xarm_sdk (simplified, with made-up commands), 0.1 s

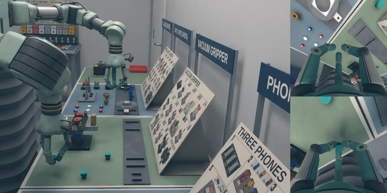R 304 -167 46, 0 0 -100, -93 -36 0, 14, tips 0 -14 146, 15 8 146, -13 7 146. L 484 325 151, 0 1 -100, 93 -36 0, 17, tips 0 17 147, 14 -8 147, -15 -8 146. Base. Camera 504 -1087 523, 8 96 -28, 100 -7 4
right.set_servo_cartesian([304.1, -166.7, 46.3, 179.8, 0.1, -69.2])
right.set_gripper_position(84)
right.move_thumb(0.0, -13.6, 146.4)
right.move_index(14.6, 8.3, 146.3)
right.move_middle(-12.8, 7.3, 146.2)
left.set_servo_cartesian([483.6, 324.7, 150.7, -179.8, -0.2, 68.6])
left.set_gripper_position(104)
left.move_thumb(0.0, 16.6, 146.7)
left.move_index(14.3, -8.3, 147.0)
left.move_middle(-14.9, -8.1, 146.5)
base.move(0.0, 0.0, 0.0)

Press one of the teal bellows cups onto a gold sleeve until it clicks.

right.set_servo_cartesian([315.8, -108.7, 93.5, 179.7, 0.1, -64.9])
right.set_gripper_position(0)
right.move_thumb(0.0, -5.3, 142.6)
right.move_index(4.2, 2.8, 141.1)
right.move_middle(-2.5, 1.0, 140.5)
left.set_servo_cartesian([483.9, 325.2, 150.4, -179.8, -0.2, 68.6])
left.set_gripper_position(103)
left.move_thumb(0.0, 15.9, 146.7)
left.move_index(14.3, -8.4, 147.0)
left.move_middle(-14.9, -8.3, 146.5)
base.move(0.2, 0.0, 0.0)
